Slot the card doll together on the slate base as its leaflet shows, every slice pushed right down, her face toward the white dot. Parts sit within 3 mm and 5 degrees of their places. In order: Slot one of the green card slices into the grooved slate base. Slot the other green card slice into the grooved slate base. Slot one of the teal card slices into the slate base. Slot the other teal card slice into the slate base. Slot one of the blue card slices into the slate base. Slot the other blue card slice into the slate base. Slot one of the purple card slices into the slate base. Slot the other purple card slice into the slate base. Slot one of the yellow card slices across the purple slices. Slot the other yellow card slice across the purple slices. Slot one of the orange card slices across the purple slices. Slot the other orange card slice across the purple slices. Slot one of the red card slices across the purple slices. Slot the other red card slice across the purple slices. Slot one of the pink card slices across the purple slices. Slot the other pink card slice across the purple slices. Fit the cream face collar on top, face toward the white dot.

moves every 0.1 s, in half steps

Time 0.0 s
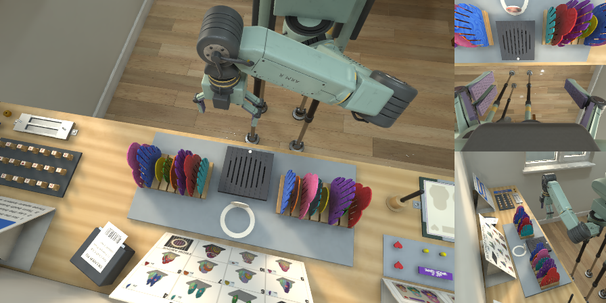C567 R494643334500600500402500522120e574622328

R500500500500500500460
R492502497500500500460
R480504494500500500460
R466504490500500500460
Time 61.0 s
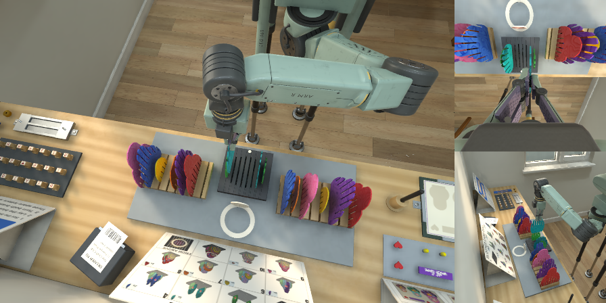C567 R495649320500600500402500520002e580614331

R500566500
R501568498
R500566500
R500562500
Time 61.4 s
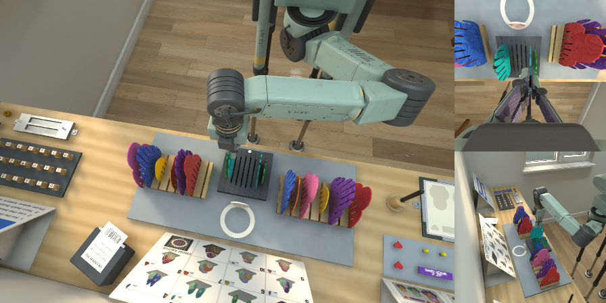C567 R495663320500600500402500520002e582620328

R500552500e508516495
R500538500e506510499
R500518500
hold
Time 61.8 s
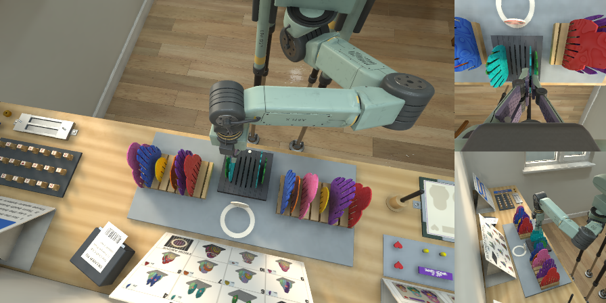C567 R495669319500600500402500520002e583623328

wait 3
R500500500
R500502500
R500504500
R501506503
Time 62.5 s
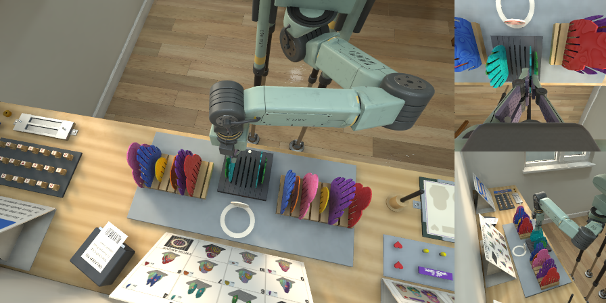C567 R494670319500600500402500520002e583623328

R501506503
R502506501
R500508500
R500508500
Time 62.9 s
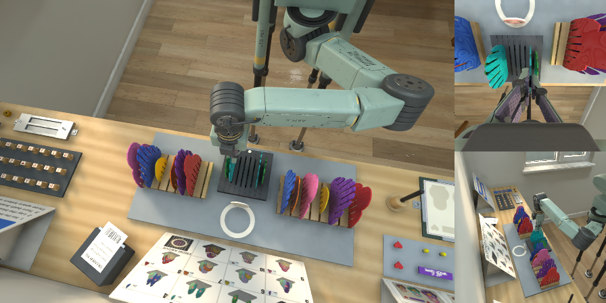C567 R495671320500600500402500520002e584624327

R500506500
R500506500
R500508500
R502510501500500500500
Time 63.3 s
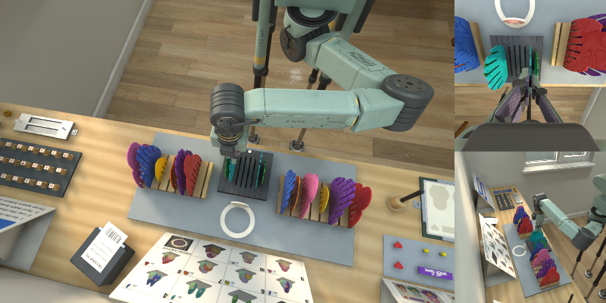C567 R495672320500600500402500520002e584624327

R501510503
R500508500
R500508500
R500508500
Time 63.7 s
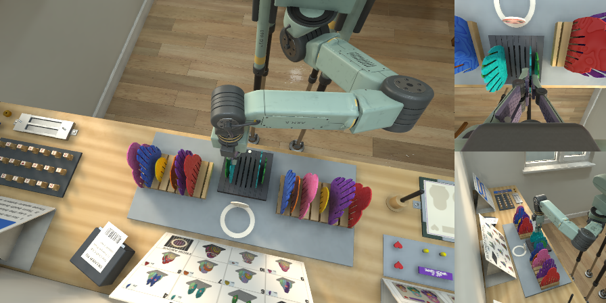C567 R495674320500600499402500520002e584625327

R500506500
R500508500
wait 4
R499506502500500500514
R499504502500500500510
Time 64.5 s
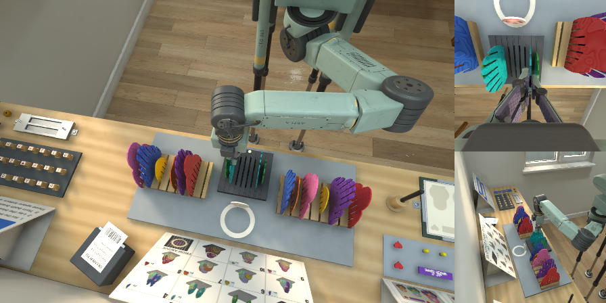C567 R495674320500600499402500520002e584625327

R499502502
R500496500
R500480500
R500464500
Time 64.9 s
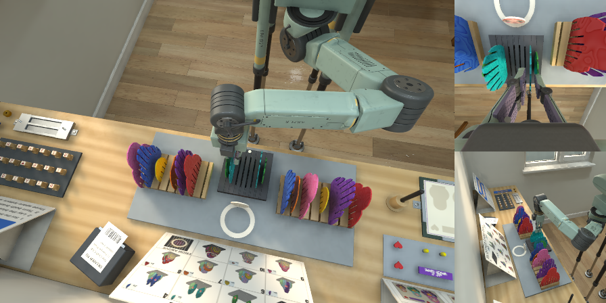C567 R495673320500600500402500520016e584625327

R496446500
R487434499
R469436497
R453444496
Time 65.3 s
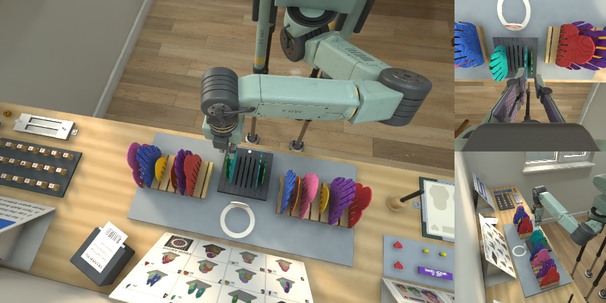C567 R490659319499600500402500520016e580619328

R441452496
R438454496
R435462499
R430470498
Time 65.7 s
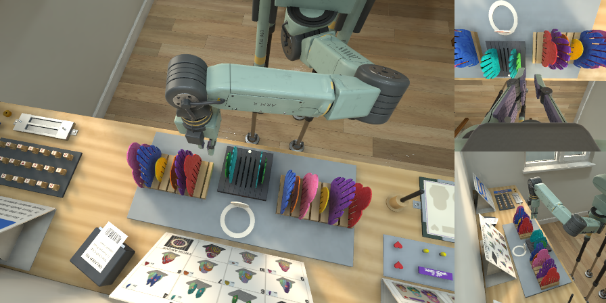C567 R479651319500600500402500520016e566614327

R426482500
R424490504
R423496506
R421498504
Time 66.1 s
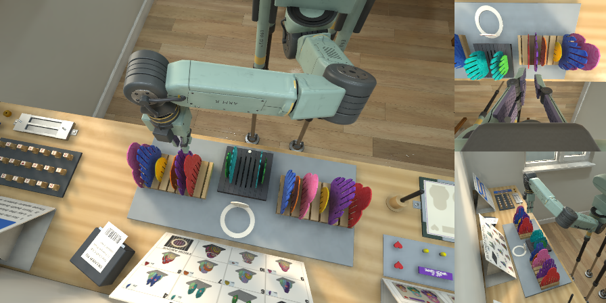C567 R462648319500600500402500520016e550612326

R424500504
R423500506
R424500504
R422500503
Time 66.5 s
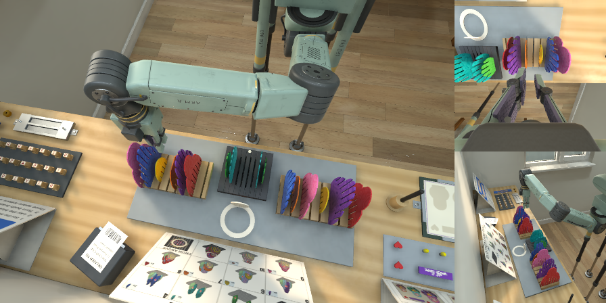C567 R446648320500600500402500520016e534612327

R424502504
R429502504
R440502502
R457502501
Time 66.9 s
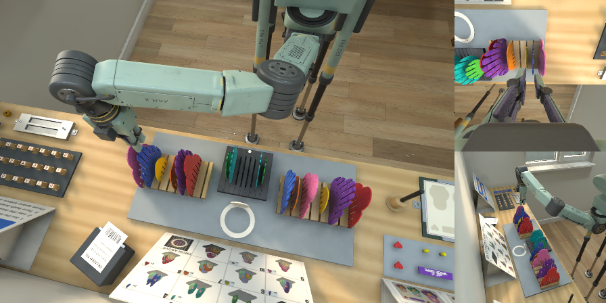C567 R434648321500600500402500520016e519614331

R477502499
hold
R500500500500500500500
hold
hold
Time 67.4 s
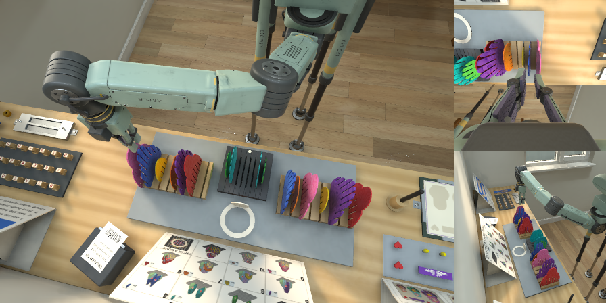C567 R431648321500600500402500520016e516614332

R501508498500500500497
R503516499
R504526498
R502532497e512506493
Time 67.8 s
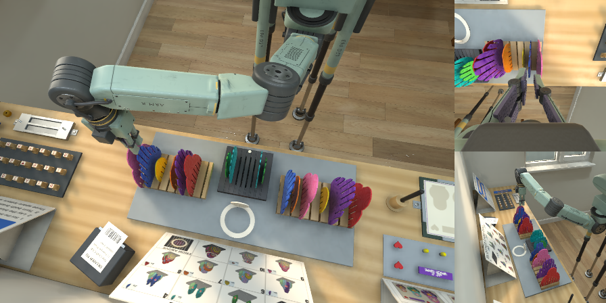C567 R431651321500600500402500520013e517615331

R501534498
R503534499
R503534499
R501534498
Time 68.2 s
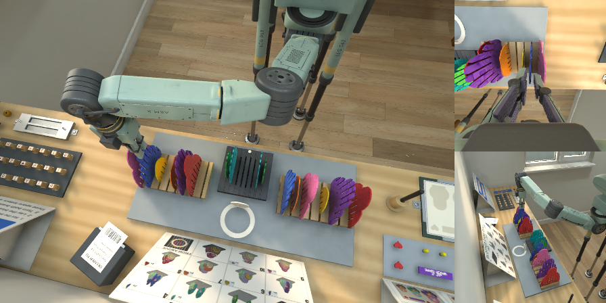C567 R432660320500600500402500520013e519617329

R498526499
R500518500
R500510500
hold
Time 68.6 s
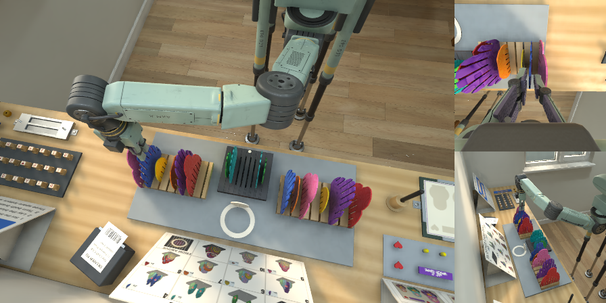C567 R431663320500600500402500520013e520619328

hold
hold
R500500500500500500487
hold
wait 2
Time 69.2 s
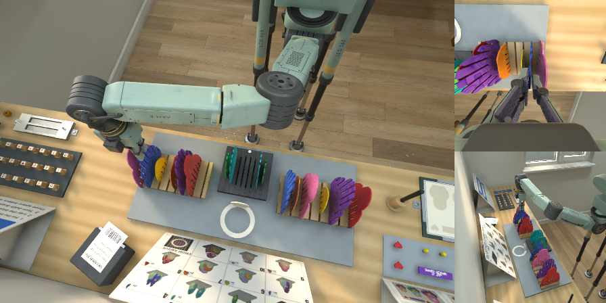C567 R431663320500600500402500520003e520619328

hold
hold
hold
hold
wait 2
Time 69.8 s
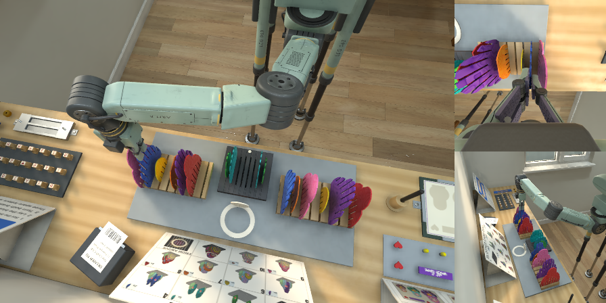C567 R431663320500600500402500520002e520619328

R501484503
R501464506
R503444514
R505434522
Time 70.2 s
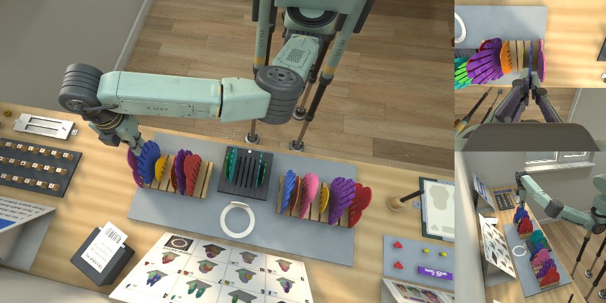C567 R432657321500600500402500520002e519617330

R506436532
R509440541
R510444547
R510444547
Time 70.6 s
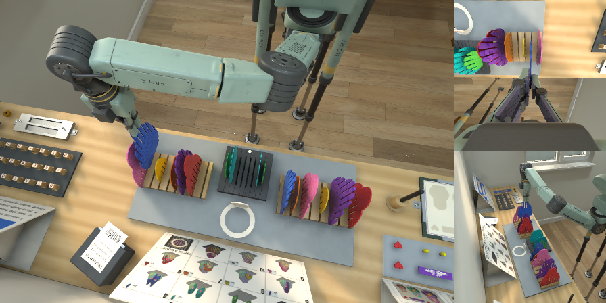C567 R434643330500600499402500520002e519610333

R509444549
R511444550e498480515
R512446548e494490510
R516448546e496488510
